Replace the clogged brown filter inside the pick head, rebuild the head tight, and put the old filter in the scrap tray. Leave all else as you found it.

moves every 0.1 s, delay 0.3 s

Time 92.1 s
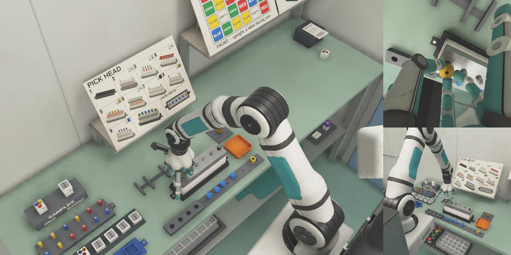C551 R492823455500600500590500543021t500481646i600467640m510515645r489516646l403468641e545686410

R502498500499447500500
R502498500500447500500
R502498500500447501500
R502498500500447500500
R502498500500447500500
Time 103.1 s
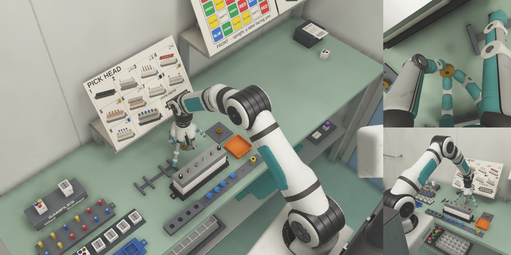C551 R494843497500600500426500567020t500483645i595469643m511515646r490515646l404469642e540714437

R501506499m500501500r500501500
R500502500m500501500r500501500
Rt500500499m500501499r500501499
Rt500498500i503499498m501502500r499502500l498499499
Rt500495500i505498497m503504500r496505500l497499498
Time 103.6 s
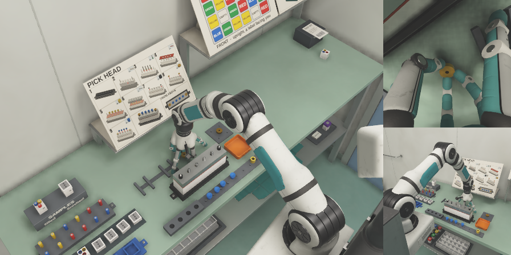C551 R494851497500600500427500569024t500481646i594470644m512516646r489516647l404469642e539718438

Rr497504500
Ri507498495l496499497
Rt500498501i508497494l489497492
R501496499t500500501i516495487m499500501r501498500l484495487
R501485498t500503501m498497501r502496500
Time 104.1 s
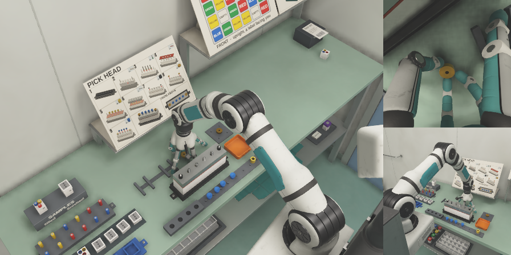C551 R494852497500600500427500569033t500476646i597469642m514519646r486520646l403468642e539718438

R501471495
R500458489500501500500t500503499m499498499r501498499
R500452480500502500500t500508496i501499499m496494496r504494497l499500499
R499454471500502500500t500501500i503499497m499499500r501500500l496499496
R499460462500502499500
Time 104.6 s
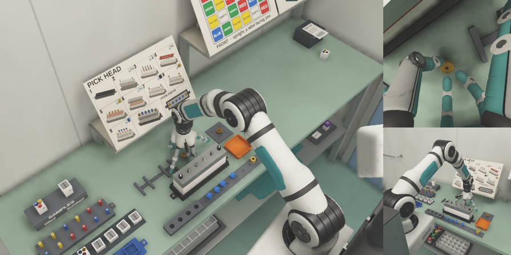C551 R494843495500600500427500569028t500478647i610464632m513518647r487518646l391464632e541710434

R498468455500502499500i502499498l496499496
R497475451499502500500i502499498r499501501l497499498
R497483448499502500500
R498489450499502500500l496499496
R499496459499503500500l498499498
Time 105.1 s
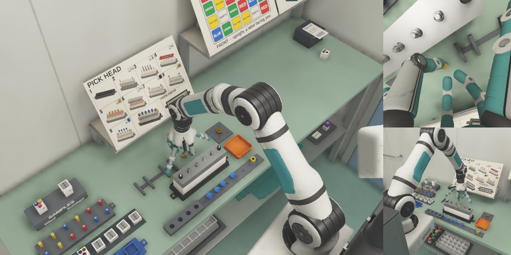C551 R493822476500600501430499571025t500480646i611464631m512517647r488517646l390465632e546691418

R500500472
R500501487499501500500
hold
R501500500
hold
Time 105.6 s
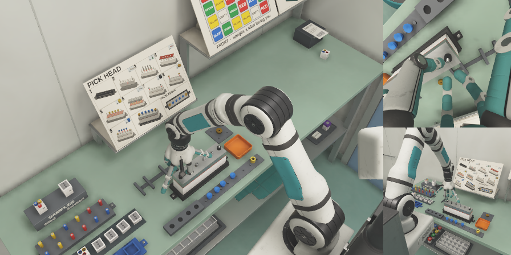C551 R492819455500600500433500574026t500479646i613463629m512517647r488517647l387463629e547685408

hold
R502500500
R501506500
R501512500
R501513500
R501512500t500501500m499498500r501498500
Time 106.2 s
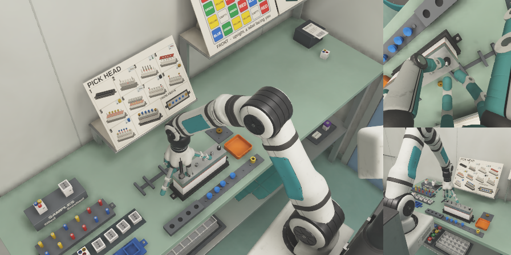C551 R492820455500600500433500574026t500479646i613463629m512517647r488517647l387463629e547685409

R502510500t500505500m497496500r503496500
R502507500m497496500r503496500
Rt500505500m497496500r503496500
R501500500
Rt500503498i499500501m498497498r502497498l501500501
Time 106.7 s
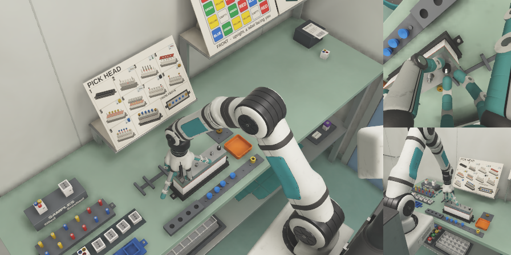C551 R492826455500600500433500574021t500482647i613463629m511515647r489515647l387463629e544688411

Rt500507496i497501503m496494496r504494496l504501504
Rt500511494i493502506m494492495r506492495l506502505
Rt500510495i493503507r505493496l507502506
R501498500i493503506l506502505
R501492500i494502505l506502505
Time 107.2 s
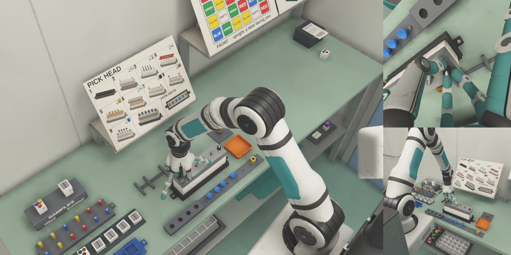C551 R491827455500600500433500574012t500486646i611463630m508511646r492511646l389464631e544688411

R501484500i494502504l506502505
R501471500l506502504
R502463503l503501502
R506469517i496501503m496493495
R510481533i494502504l503501502
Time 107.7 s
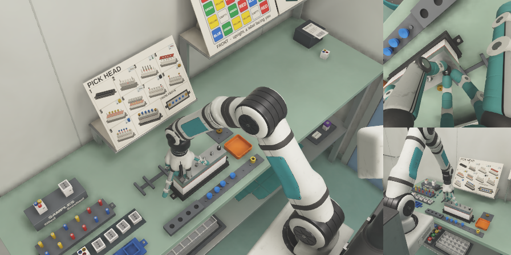C551 R491822455500600500433500574011t500486646i601467639m508511646r492511646l398467639e547685409

R513496545i495502503
R514506550i500500499
R515514551i500500499m496493496
R514519549i498501501
R513525545i495502503
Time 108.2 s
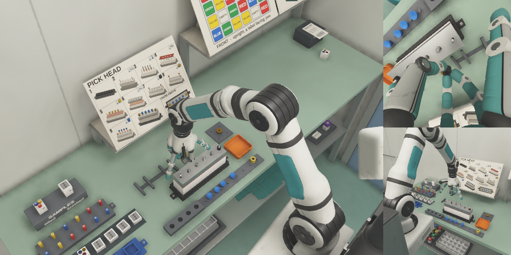C551 R495812470500600499433500574011t500486646i594469643m508511646r492511646l403468642e550686415

R512530542
R511537536
R509542530
R506545521
R504545513
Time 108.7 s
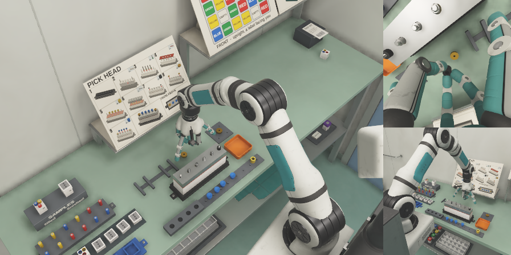C551 R501826495500600499433501574011t500487646i591471644m508511646r492511646l404469642e547701432

R502536506
R502525502t500507496m497495497r503495497
R501515500t500502499m499498499r501498499
R501510499t500499500m500501500r500501500
R500504499
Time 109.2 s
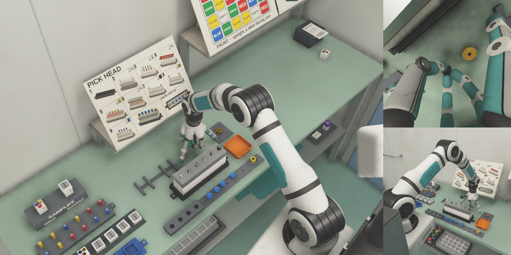C551 R503848504500600499433501574011t500487646i591471645m508511646r492511646l404469642e544716441

R501502499t500499500m501501500r499501500
R501500499
Rt500497500m502502500r498502500
Rt500496500m502503500r498503500
Ri504499498m502503500r498503500l497499498
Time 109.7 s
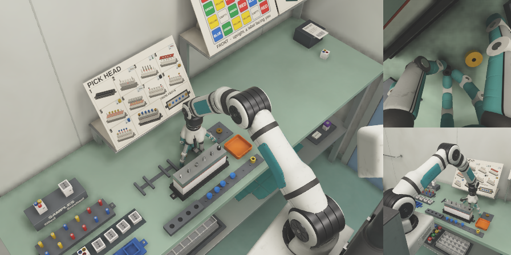C551 R504852504500600500433500574015t500484646i591471645m509513646r491512646l404469642e544718442

Ri512496492m502503500r498503500l491497494
Rt500498500i513495492
R500499499i513495491l491497494
Ri512496491l493498495
Ri509497493l495498495
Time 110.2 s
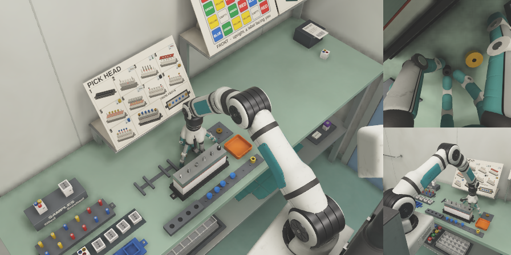C551 R504852504500600500433500574023t500480646i597469641m511516646r489516646l399467639e544718442

Rl496499496
Rl495499495
Ri502499498
R501493499
R501482499
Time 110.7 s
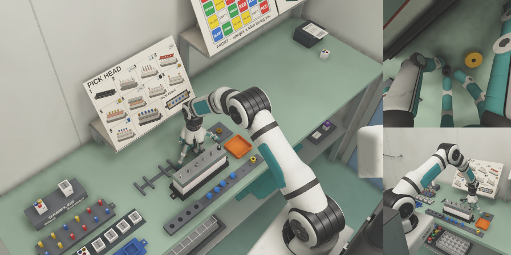C551 R503852504500600500433500574025t500479646i611464631m512517646r488517646l391464632e544718442

R503469498i501500499
R507458496
R511453493
R516453490i502500498
R522457486
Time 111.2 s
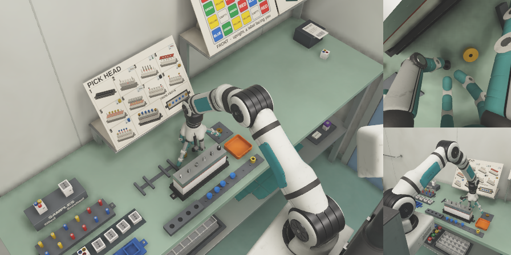C551 R504843504500600500433500574025t500479646i612463630m512517646r488517646l388464629e546710438

R529463482
R534472479i503499497
R538482477
R534493478
R524503485i502499498
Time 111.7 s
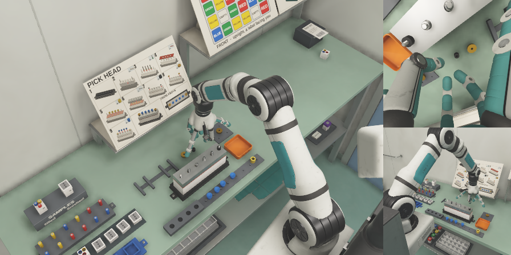C551 R516820497499600500433499574025t500479646i611464631m512517646r488517646l388464629e557691427

R514507491
hold
Ri500500499
hold
hold
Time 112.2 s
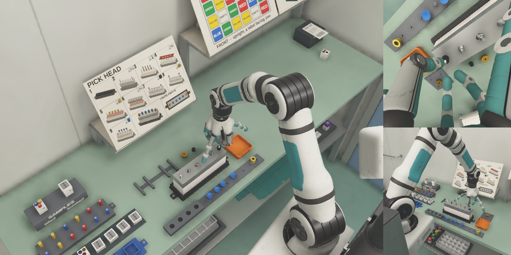C551 R529819488500600500433500574025t500479646i613463629m512517646r488517646l388464629e562686423

R501506499i503499497
R501512499i504499496
R501514499i504499496
R501512499t500501500i502499498m500499500r500499500
R501510499t500504500m498497500r502497500
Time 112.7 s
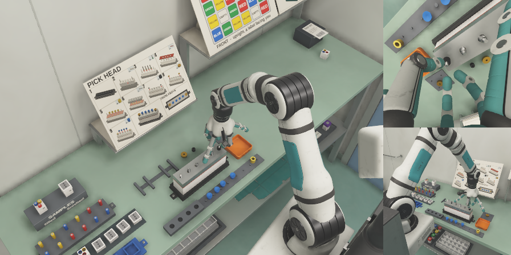C551 R529821488500600499433500574025t500479646i610464632m512517646r488517646l388464629e562687424

R501507499
Rt500504500m497497500r502497500
Rt500504500m497497500r502497500
Rt500504500i502499498m497497500r502497500
Rt500501500m500499500r500499500
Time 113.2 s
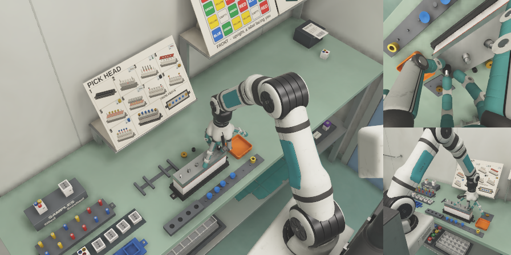C551 R529827488500600500433500574019t500483646i611464631m511514646r490514646l388464629e561689427

Rt500504498i501500499m498497498r502497498l501500501
Rt500507495i498501502m496494496r504494496l503500503
R500498500t500510494i494502505m495493495r506493495l505501504
R500493500i493502506l506502505
R501486500i493502506l506502505
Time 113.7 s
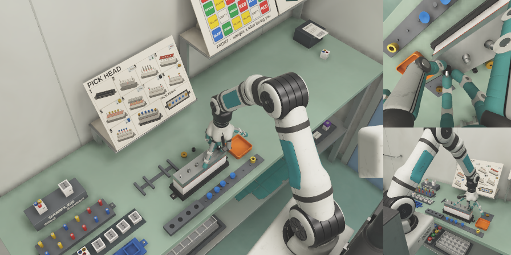C551 R529827488500600500433500574013t500486646i611464631m509512646r491512646l388464629e561689427

R501475499i494502505r504493496l506502505
R498467501l506502504
R487467509l506502504
R475474519i498501501l506502504
R466489526l506502504
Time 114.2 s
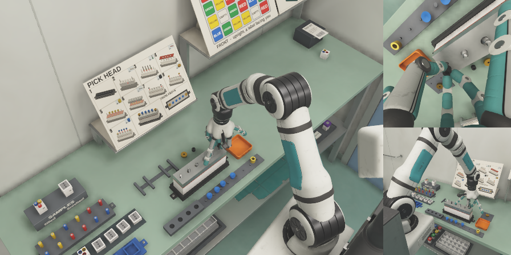C551 R529819488500600500433500574011t500487645i602467638m508511645r492512645l396466636e563685422

R462503529l507502504
R463515528l507502504
R466522525l506502503
R471530522l505502503
R475537519
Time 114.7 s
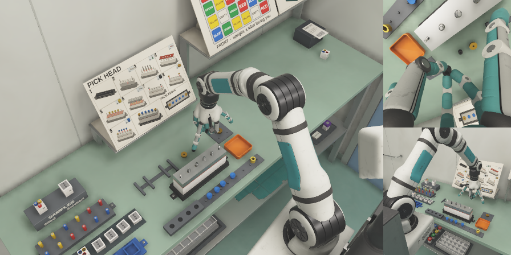C551 R513813500500600499433501574011t500487645i595469643m508511645r492511645l405469642e554695429

R480543515
R485546511
R491545507
R495541504
R498532501
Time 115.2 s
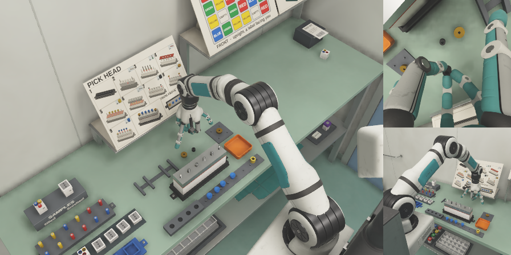C551 R498832511501600499433501574011t500487645i595469643m508511645r492511645l411471645e544715441

R500522500t500506497i504499498m497495498r503495497
R501513499t500502499i501500499m499498499r501498499
R501508499t500499500i499500500m500501500r500501500
R501504499i499500501
R500501500m501501500r499501500
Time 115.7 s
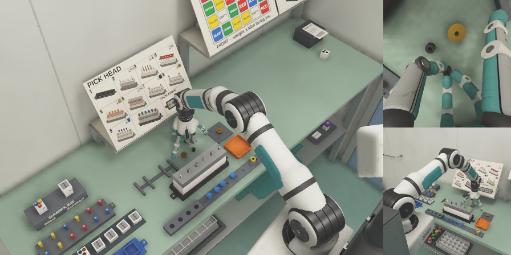C551 R496850513500600499433501574012t500486645i596469643m508511646r492511645l411471645e541727444

Rt500499500r499501500
Rt500496500i502499499m502503500r498503500l496499498
R501499499t500495500i503499498m502503500r498503500
Ri507498496l491497495
R501497499i507498495m502502501r498502501l487496492
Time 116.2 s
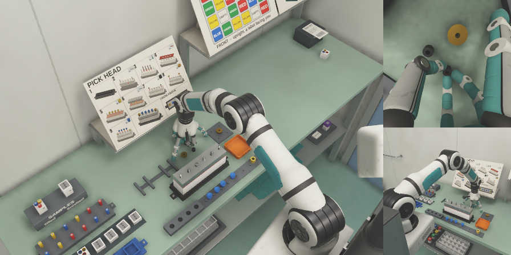C551 R496852513500600500433500574016t500485646i596469643m509513646r491513646l411471645e541728445

R501488499t500496501i511497492m503504501r497504501l487496492
R501477498t500492501i510496491m505507501r495506501l488496491
R503464494t500489500i508497493m507509500r493509500l490497492
R505456488t500488500i507498494m508510500r493510500l493497494
R508454480t500489500i507498494m508510500r492510500l495498496
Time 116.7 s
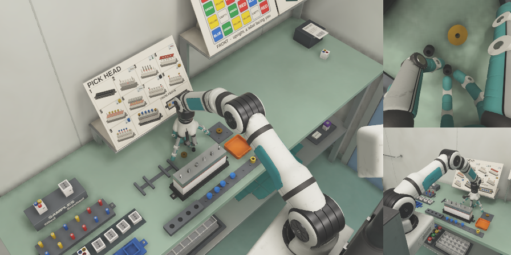C551 R496849513500600500433500574027t500478646i605466636m512517646r488517646l396467637e542724444

R510458472t500489500i503499497m507510500r493510500
R512464466t500489500m507510500r493510500
R514471461t500488500i501500499m507510500r493510500
R516478457t500489500m507509500r493509500
R516484455i503499497
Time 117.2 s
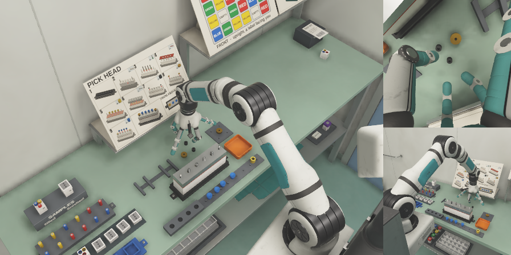C551 R499827503499600500433499574061t500461646i612464630m522531647r478531647l387463629e547702433

R516491454
R516497456m501502500r499502500
R513503466
R508507478
R504506490
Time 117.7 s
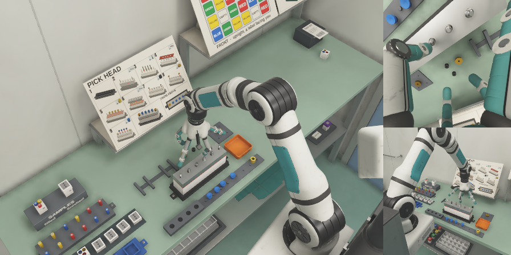C551 R507818479500600500433500574086t500449646i611464631m530541646r470541647l388463630e554686418

hold
hold
R502499499
hold
hold
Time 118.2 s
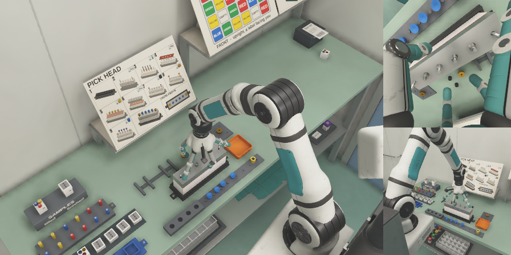C551 R510820471500600500433500574087t500448646i611464631m530541647r470541647l388463630e555685416

R501509500
R501519500
R501523500
R501521500t500501500i501499498m499499500r501499500
R501516500t500505500m497496500r503496500
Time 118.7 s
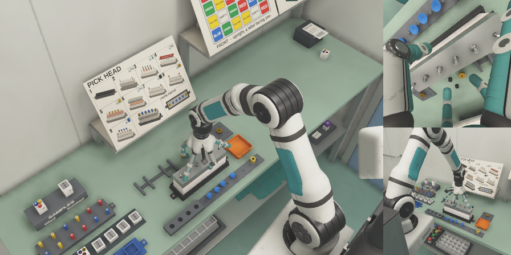C551 R510824471500600500433500574087t500448646i611464631m530541647r470541647l388463630e553686418

R501511500t500508500m495493500r505493500
R501505499t500511500m494491500r506491500
Rt500511500m493490500r507490500
Rt500511500i504499496m501501500r499501500
Rt500502499m498497499r502497499
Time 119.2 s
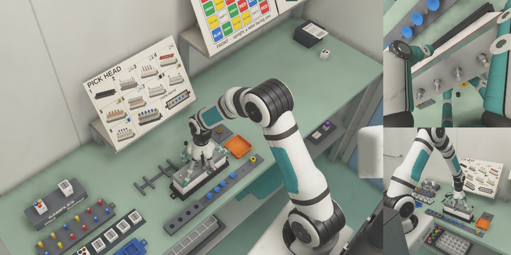C551 R510833471500600500433500574074t500456646i609464633m526537647r474537647l388463630e550690421

Rt500510495i502500498m493489495r507489495l502501502
Rt500522488i500501500m485477490r515477490l504501504
Rt500531483i497501503m480471485r520471485l507502506
Ri495502504m483472486r517473486l507503506
Rt500531483i495502504m486471487r514471487l506503505
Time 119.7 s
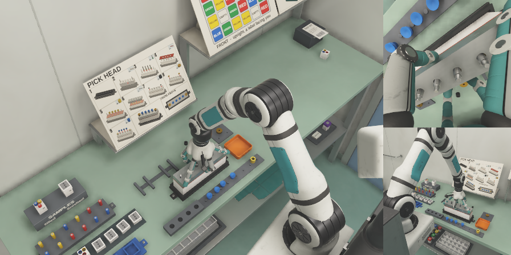C551 R510833471500600500433500574062t500466644i607465634m522534646r478534646l389464631e550690421

R502496499i495503504m489471487r511471487l506503505
R501493499i494503504m490470487r511470487l506503505
R501489499l506503505
R502487499i494504504m490469486r510469486l506504505
R502490499i494504504m491469486r509469486
hold
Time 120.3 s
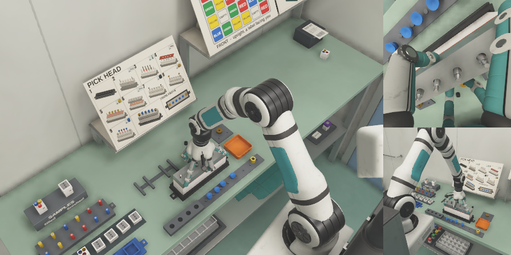C551 R510832471500600500433500574058t500467644i602465637m518534645r482534646l395464636e551690420

R501496499i494505504m492468487r508468486l505504504
hold
R501495499
R501489499t500531482i494505504m493468486r507468486
R501482499
R502471499m495468486r506468486
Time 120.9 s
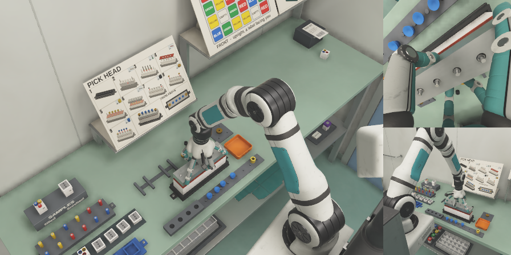C551 R510830471500600500433500574058t500467644i599465639m518534646r481534646l398464637e551689420

R502462499
R500453499t500532481i494505504r505467486l505504504
R495448499m496467486r504467486
R477462500
R458483500t500532482m497467487r504467487
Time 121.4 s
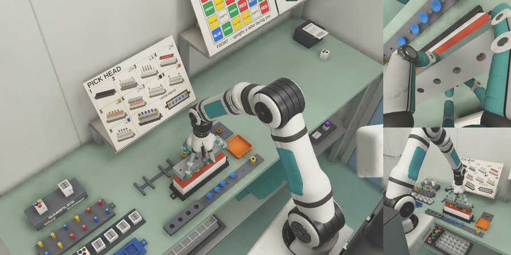C551 R510815471500600500433500574058t500466644i597464640m519534646r481533646l398464638e557682413

R449501500
R450508500i495506504m498467487r503467487
R455515498
R458521498t500533480m499467487r502467486
R462529499
